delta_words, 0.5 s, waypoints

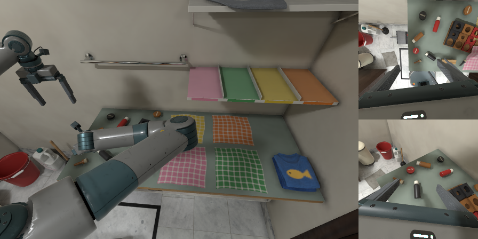R -447 655 505, -42 73 54, 76 -4 65, 128. L -571 461 597, 0 100 0, 100 0 9, 128. Base. Camera 834, -2 71 71, 100 3 0

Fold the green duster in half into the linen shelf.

R right 7 down 31 near 26 tipnear 8 cw 6 tipright 3 L right 0 tipaway 0
